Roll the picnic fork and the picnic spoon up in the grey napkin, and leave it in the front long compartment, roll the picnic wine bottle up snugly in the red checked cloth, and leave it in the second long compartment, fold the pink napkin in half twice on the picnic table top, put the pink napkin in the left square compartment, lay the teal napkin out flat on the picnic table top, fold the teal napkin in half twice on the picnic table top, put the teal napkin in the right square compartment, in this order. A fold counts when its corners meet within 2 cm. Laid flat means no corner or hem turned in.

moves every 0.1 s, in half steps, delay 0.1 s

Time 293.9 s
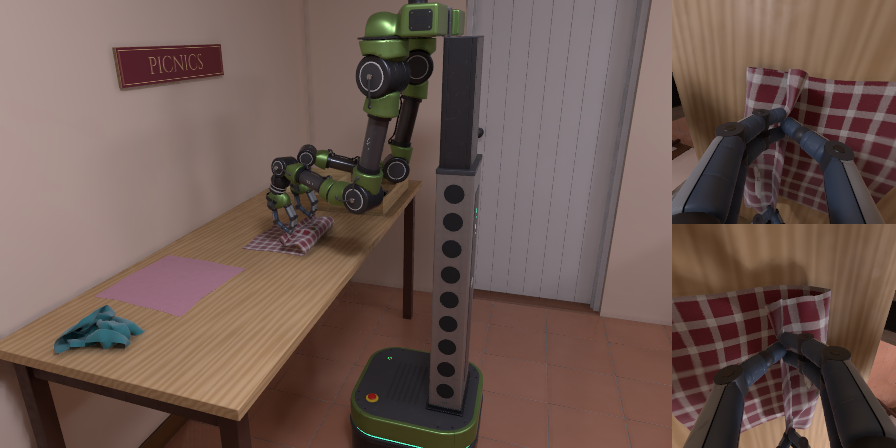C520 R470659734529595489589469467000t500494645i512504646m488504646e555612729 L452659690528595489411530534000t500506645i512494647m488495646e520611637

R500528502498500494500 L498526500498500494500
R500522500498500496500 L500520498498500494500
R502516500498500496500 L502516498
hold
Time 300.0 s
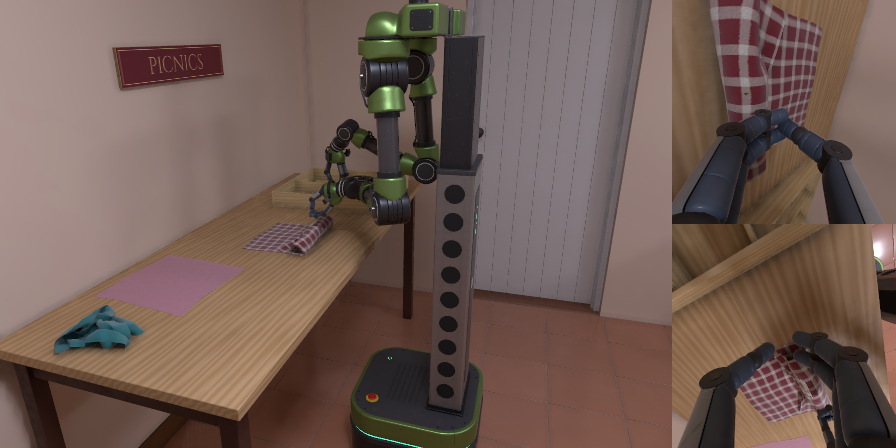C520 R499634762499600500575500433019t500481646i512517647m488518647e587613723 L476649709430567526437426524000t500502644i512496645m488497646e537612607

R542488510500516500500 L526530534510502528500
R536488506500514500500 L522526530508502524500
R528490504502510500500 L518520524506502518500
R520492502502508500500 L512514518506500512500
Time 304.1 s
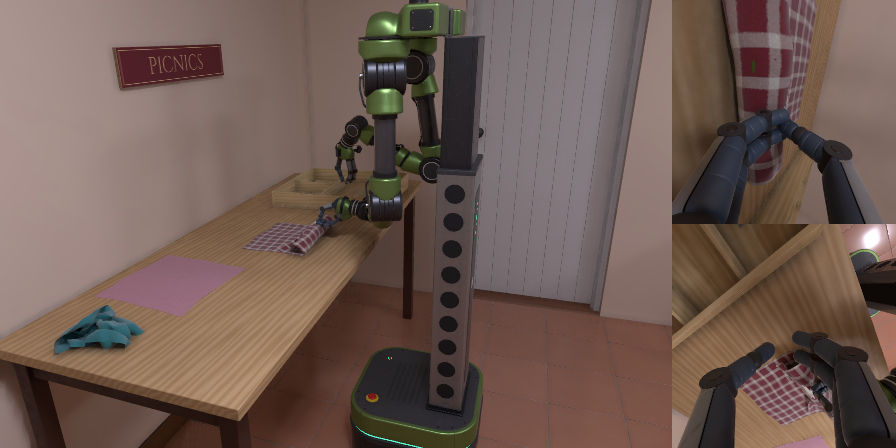C520 R507631764499600500566501425019t500481646i512517647m488518647e592612720 L481659717419549531454413517000t500502644i512497645m488498645e535613617

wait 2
L498500500
L496500500
L494502502
L490502502
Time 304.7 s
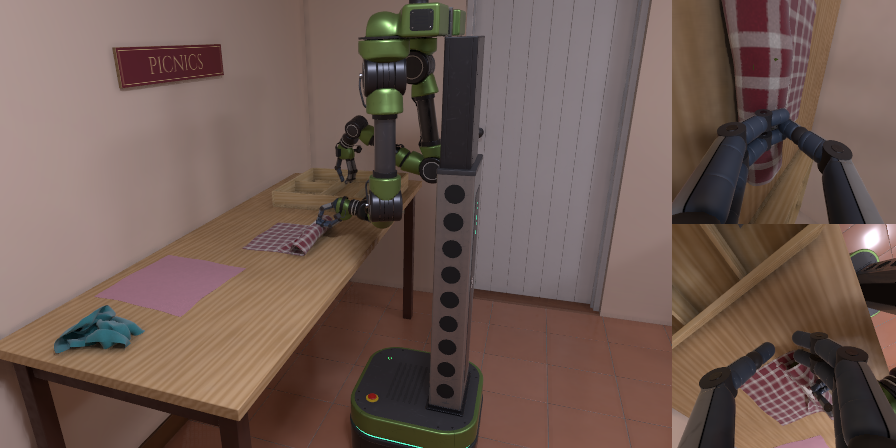C520 R507631764499600500566501425019t500481646i512517647m488518647e592612720 L481659717419549531454413517000t500502644i512497645m488498645e536613617

L488500504
L484500504m500509496
L480500506
L478500506
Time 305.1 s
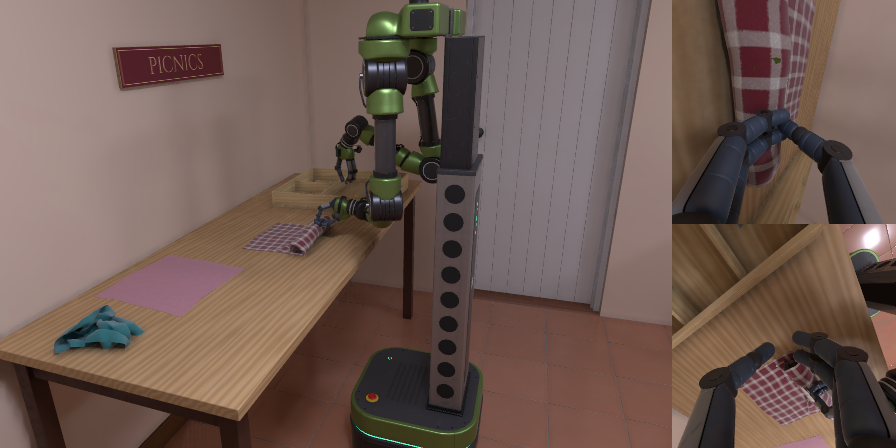C520 R507631764499600500566501425019t500481646i512517647m488518647e592612720 L478659718419549531454413517000t500502644i512498645m488498645e536613618

L476500506
L474500506
L474502508
L474502508
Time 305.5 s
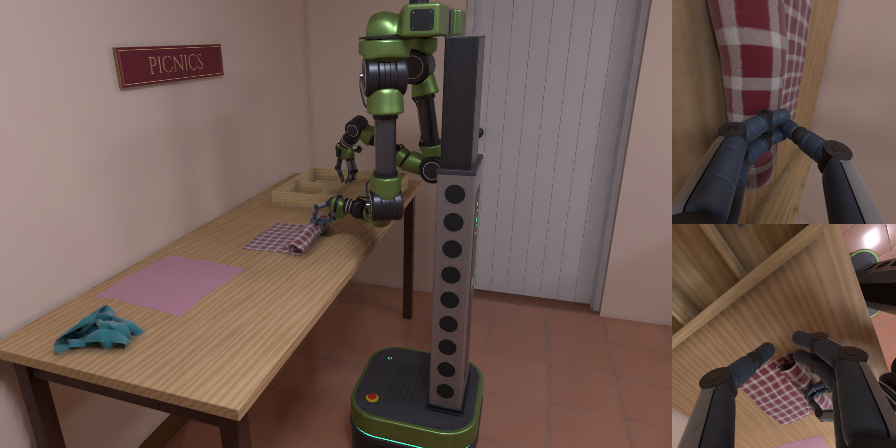C520 R507631764499600500566501425019t500481646i512517647m488518647e592612720 L474659719419549531454413517000t500502644i512497645m488498646e536614620

L476498508
L476496508
L476496508
L476498508
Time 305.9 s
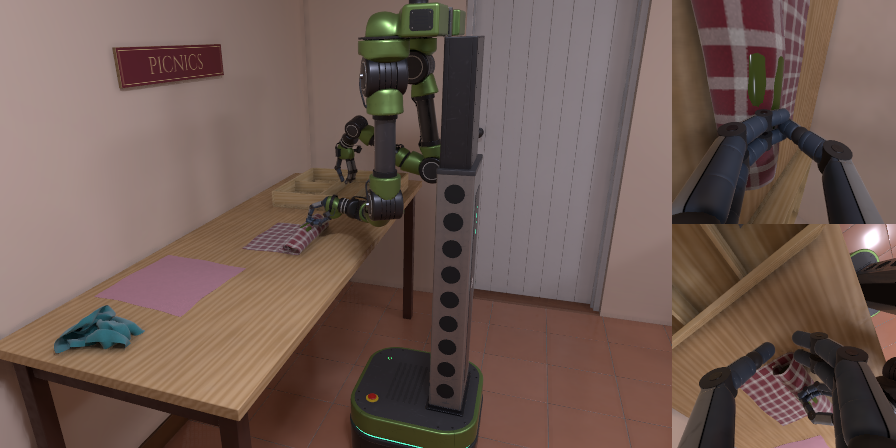C520 R507631764499600500566501425019t500481646i512517647m488518647e592612720 L470658721419549531454413518000t500502644i512497645m488498646e536614622

L474502508
L474502508
L474504508
L472504508
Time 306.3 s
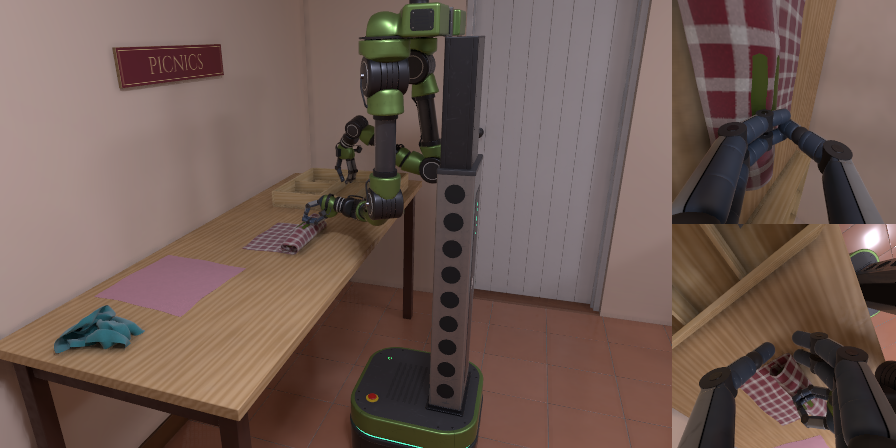C520 R508631764499600500566501425019t500481646i512517647m488518647e592612720 L466658723419549531454413517000t500503644i512499645m488499646e535614624

L472506508t500488494
L470506508
L472506508m500508496
L472506508
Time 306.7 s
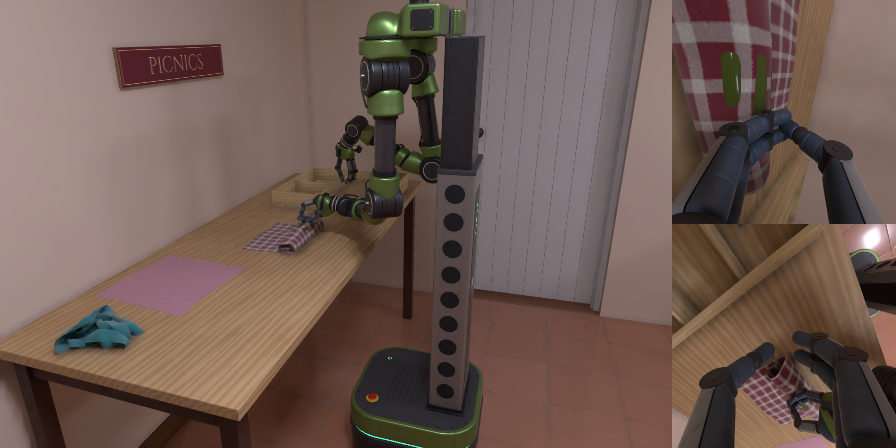C520 R508631764499600500566501425019t500481646i512517647m488518647e592612720 L462657724419549531454413517000t500503644i512499645m488500645e535614626

L472506508
L474506508
L474504508
L474504508
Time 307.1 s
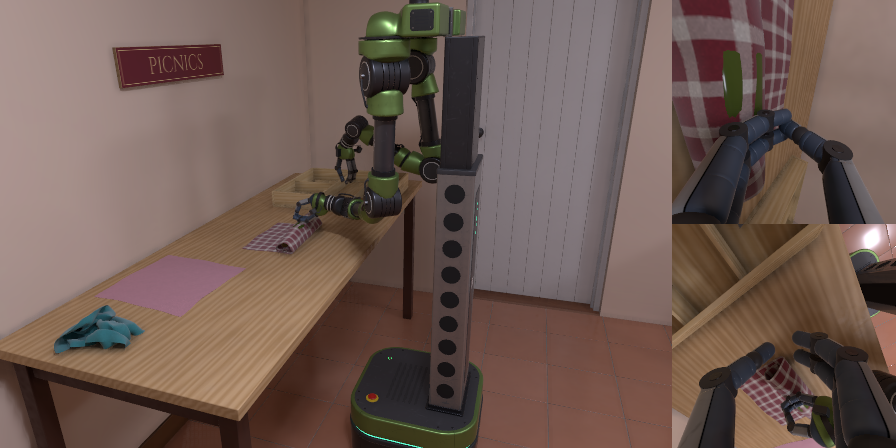C520 R507631764499600500566501425019t500481646i512517647m488518647e592612720 L457657726419550531454413517000t500503644i512499645m488499646e534614629

L474504508
L474504508
L474504508
L474504508
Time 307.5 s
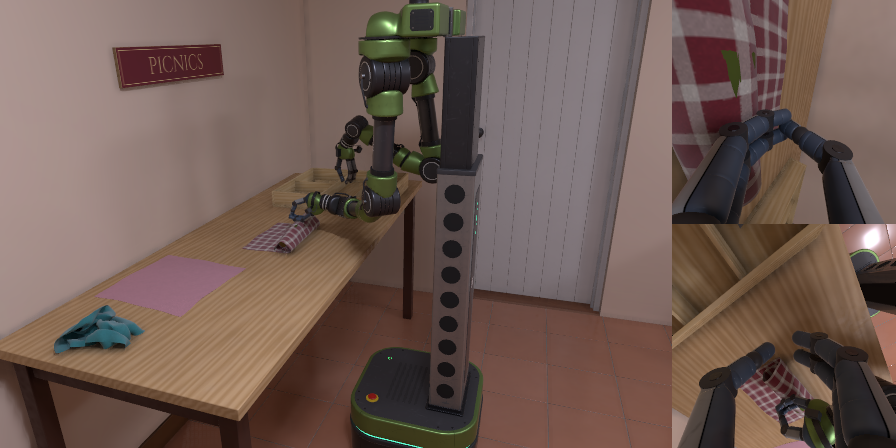C520 R507631764499600500566501425019t500481646i512517647m488518647e592612720 L453657728419550531454413518000t500503644i512499645m488499646e533613631

L474504508
L476502508
L476502508m500509495
L476502506
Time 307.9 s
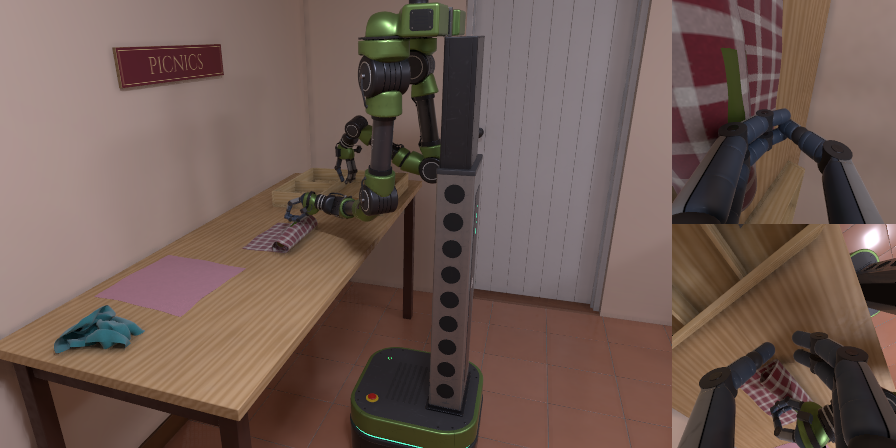C520 R507631764499600500566501425019t500481646i512517647m488518647e592612720 L448657729419550531454413518000t500503644i512498645m488499646e531613634

L476504506i500507496
L476504506
L476504506
L480504506
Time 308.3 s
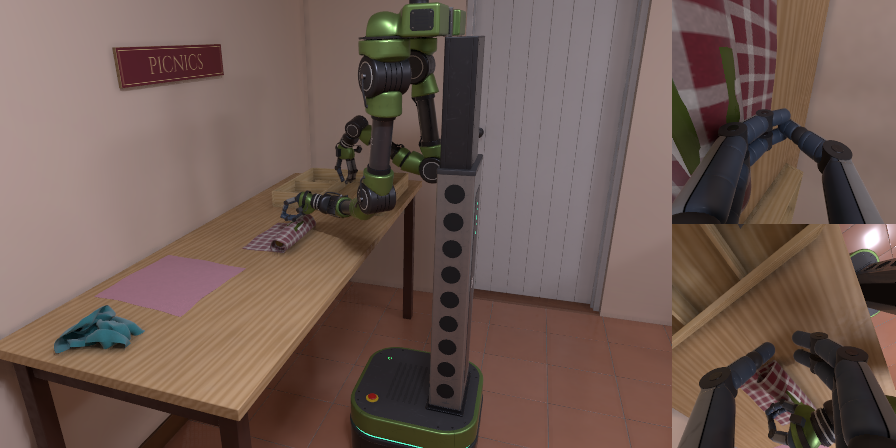C520 R507631764499600500566501425019t500481646i512517647m488518647e592612720 L444657731419550531453413518000t500502644i512498645m488498646e530613637

L484504506
L486504504
L490502502
L492502500
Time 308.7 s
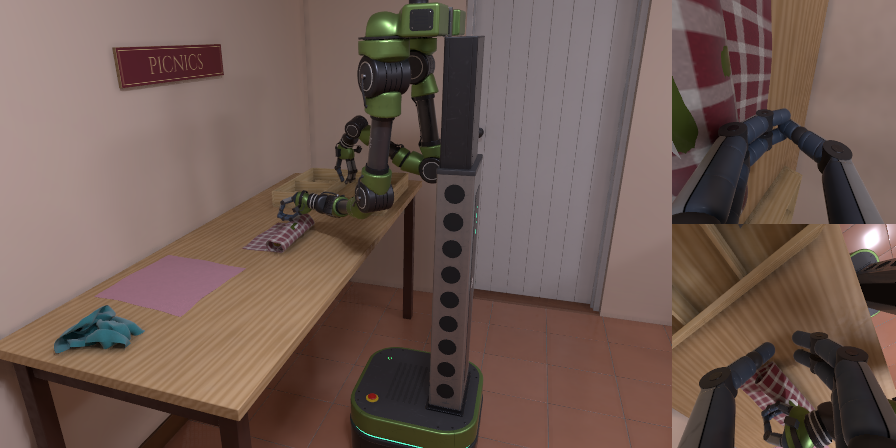C520 R507631764499600500566501425019t500481646i512517647m488518647e592612720 L441657732419550531453413518000t500502644i512498645m488498646e529612639

hold
hold
hold
hold
hold
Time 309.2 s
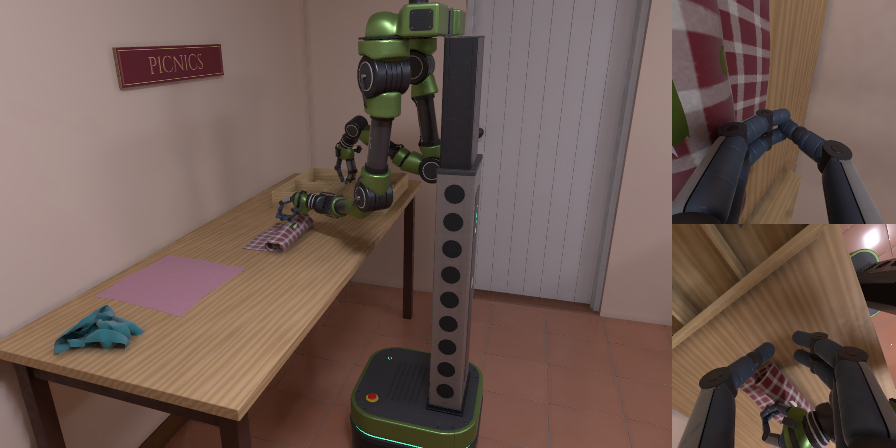C520 R507631764499600500566501425019t500481646i512517647m488518647e592612720 L440657732419550531454413518000t500502644i512498645m488498646e528612639

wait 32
L502494498
L504488498
L508482496
L512480496
L522484492500500500500
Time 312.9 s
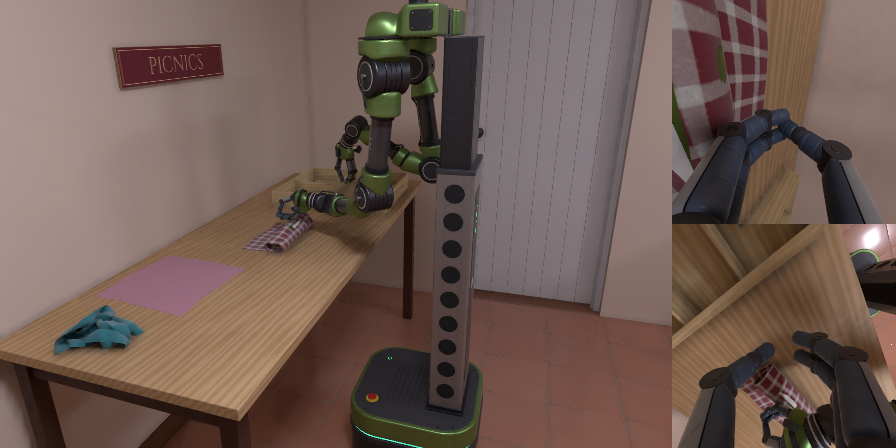C520 R507631764499600500566501425019t500481646i512517647m488518647e592612720 L441655732419550531454413518000t500502644i512497645m488498646e529612638

L530486488
L540488484t500491496i500506498m500507497
L544490481
L544494481t500492496
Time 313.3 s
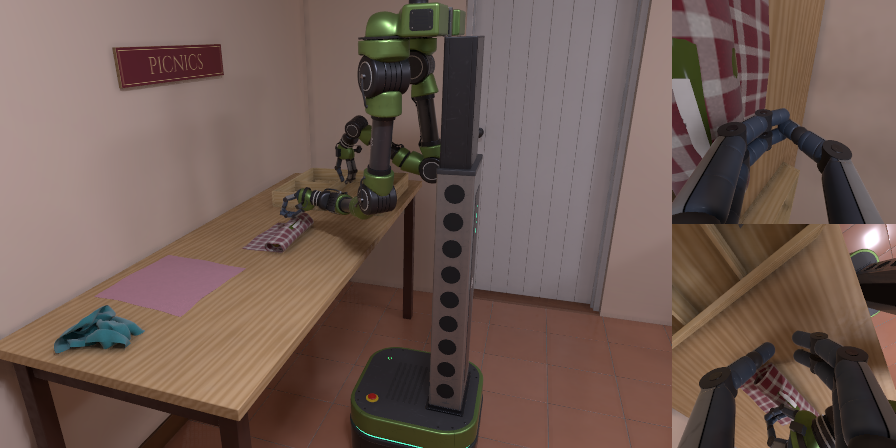C520 R507631764499600500566501425019t500481646i512517647m488518647e592612720 L447653730419550531454413518000t500502644i512497646m488498646e532613634

L542498482t500495497i500504498m500505497
L542502484t500496498i500503498m500504498
L542504484t500495497i500504498m500505497
L542508486t500491496i500507497m500508496
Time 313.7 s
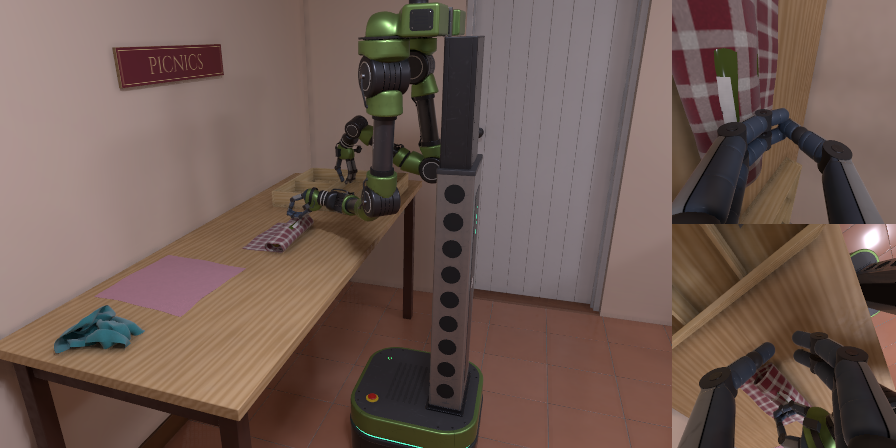C520 R507631764499600500566501425019t500481646i512517647m488518647e592612720 L454653727419550531454413518000t500503644i512497646m488497646e534614629

L538512486t500490495
L534516488t500490495i500508496m500509496
L528520488t500492496i500506497m500507497
L522520492
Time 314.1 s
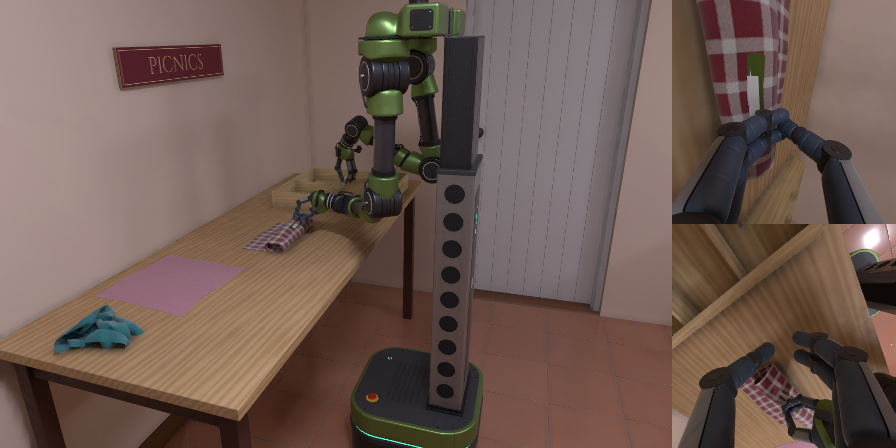C520 R507631764499600500566501425019t500481646i512517647m488518647e592612720 L459655725419550531454413518000t500502644i512497645m488497646e535614627

L514516494
L508510496
hold
hold
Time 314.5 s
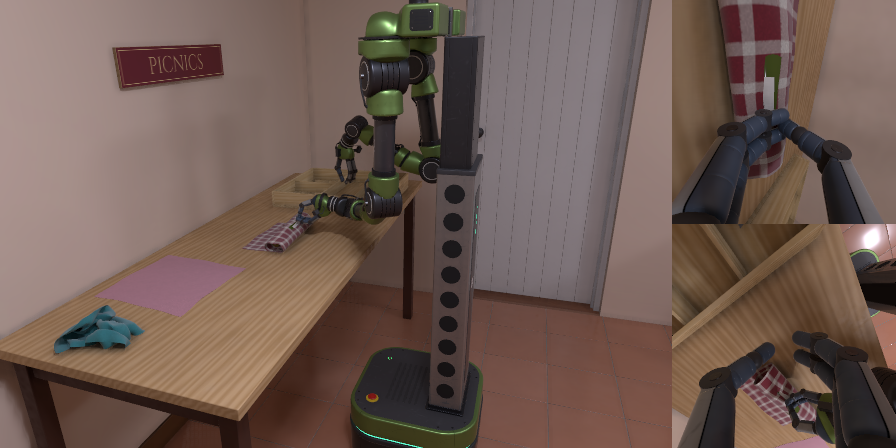C520 R507631764499600500566501425019t500481646i512517647m488518647e592612720 L461658724419550531454413518000t500502644i512497646m488497646e535614626

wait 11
L496500500
L492500502
L488500502
L488500504
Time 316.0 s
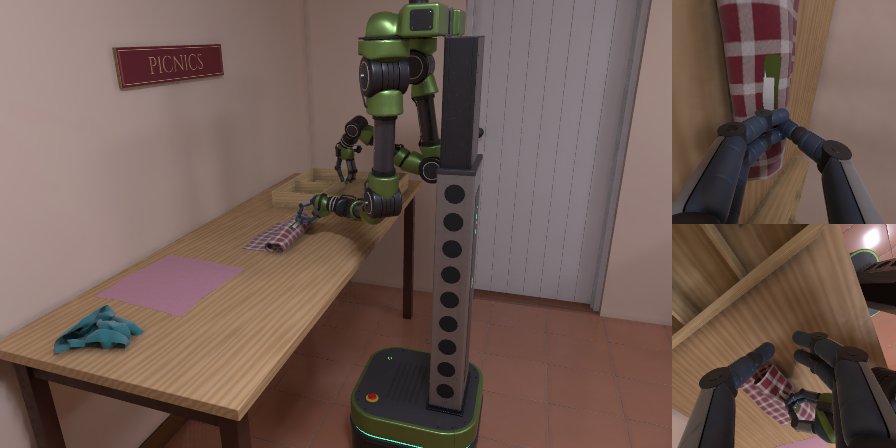C520 R507631764499600500566501425019t500481646i512517647m488518647e592612720 L460658725419550531454413518000t500502644i512497646m488497646e535614627

hold
hold
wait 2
L502500498
L502502498
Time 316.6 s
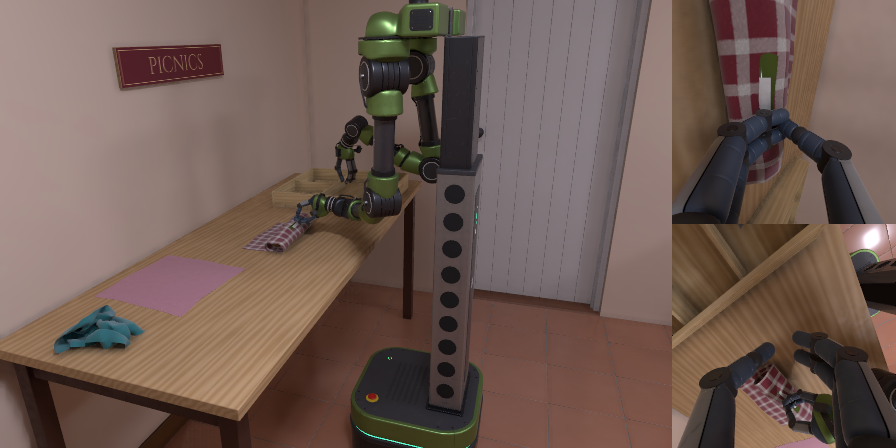C520 R507631764499600500566501425019t500481646i512517647m488518647e592612720 L459658725419550531454413518000t500502644i512497646m488497646e534614628

hold
L502504498
L500504498
L498504500
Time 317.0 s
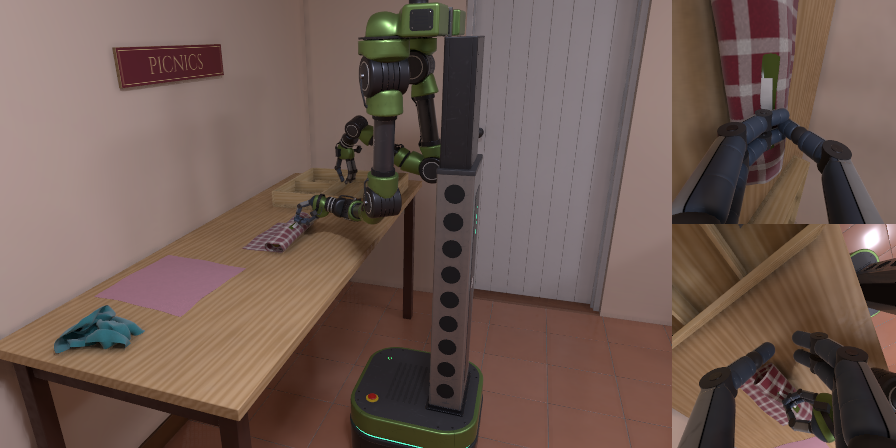C520 R507631764499600500566501425019t500481646i512517647m488518647e592612720 L459659725419550531454413518000t500502644i512497646m488497646e534614628

L496504500
L492502502
L488502504
L484500506500500498500t500488494i500509496m500511495
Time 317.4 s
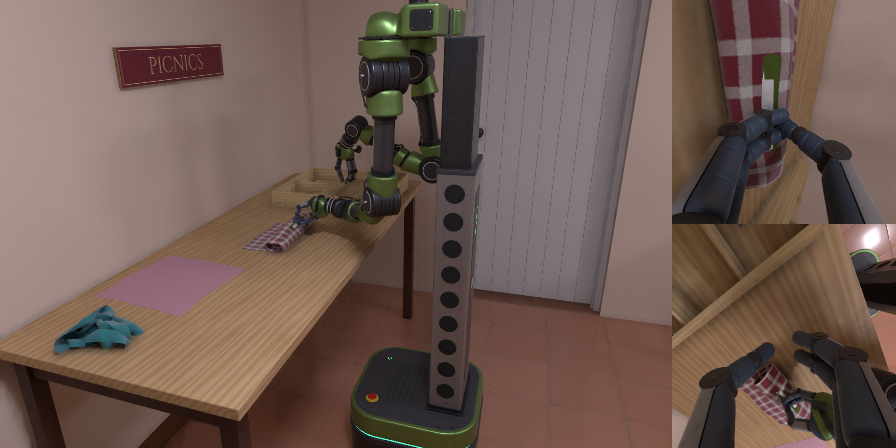C520 R507631764499600500566501425019t500481646i512517647m488518647e592612720 L457660726419550531454413518000t500502644i512497646m488497646e534614629

L482500506
L478498506
L476498508
L474500508
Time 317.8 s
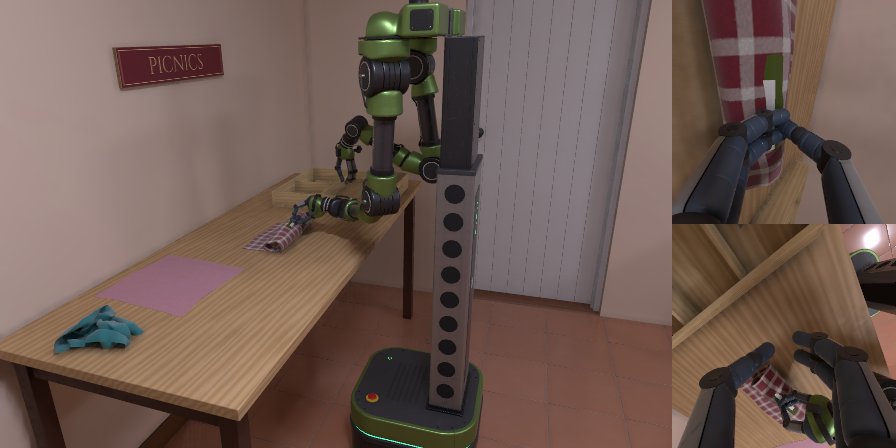C520 R507631764499600500566501425019t500481646i512517647m488518647e592612720 L454659727419550531453414518000t500502644i512498645m488498646e533613631

L474500508
L472500508
L472500510
L470502510
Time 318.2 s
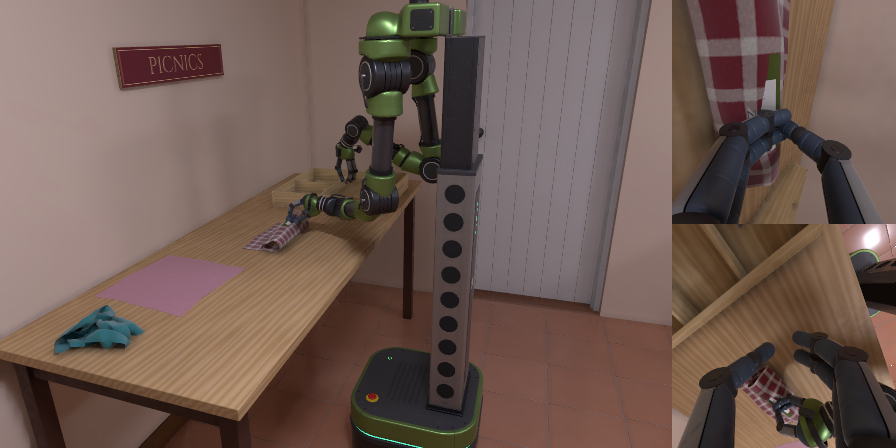C520 R508631764499600500566501425019t500481646i512517647m488518647e592612720 L450658728419550531453414518000t500502644i512499645m488499646e532613634

L470502510
L472500510
L472502508
L470502508
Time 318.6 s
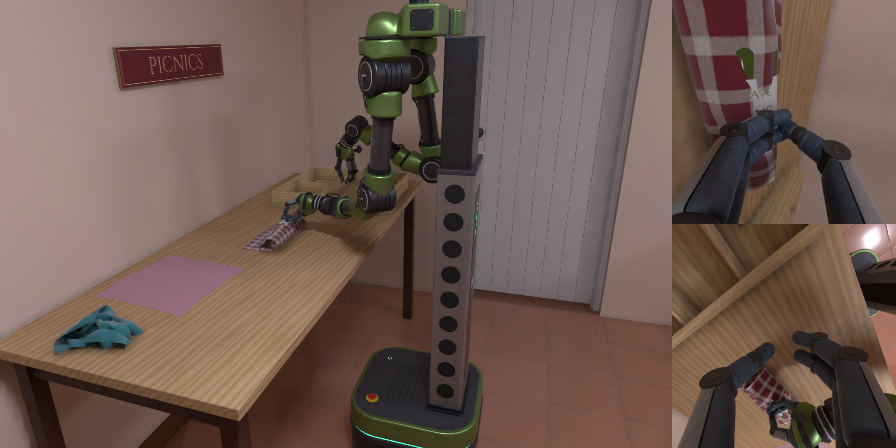C520 R508631764499600500566501425019t500481646i512517647m488518647e592612720 L445658730419550530453414518000t500502644i512499645m488499646e530613637

L470504510
L470504510
L470506508
L472506508
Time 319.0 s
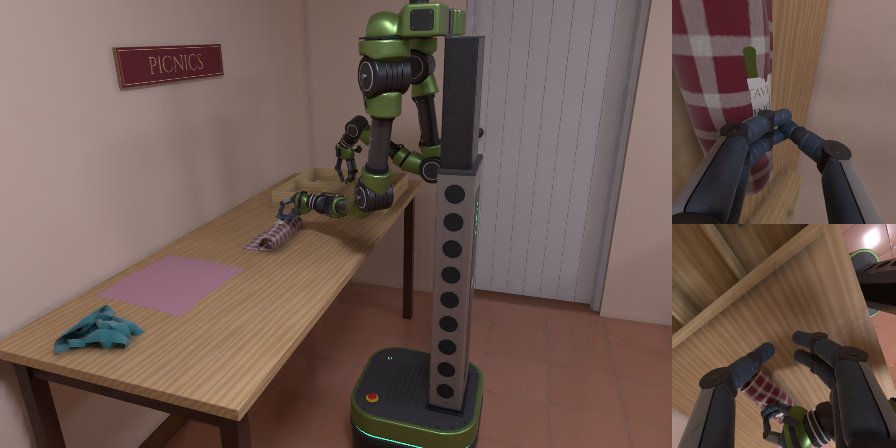C520 R507631764499600500566501425019t500481646i512517647m488518647e592612720 L440657732419550530453414518000t500502644i512499645m488500646e528612640

L472504510
L472504510
L470504510
L472504510
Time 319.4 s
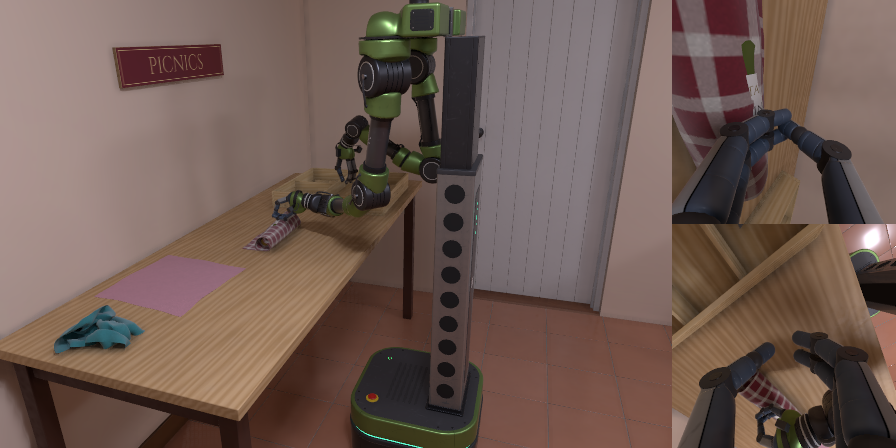C520 R507631764499600500566501425019t500481646i512517647m488518647e592612720 L435657734419551531453414518000t500502644i512499645m488500646e525611643

L472504510
L472504508m500509495
L472504508500500502500
L472504508
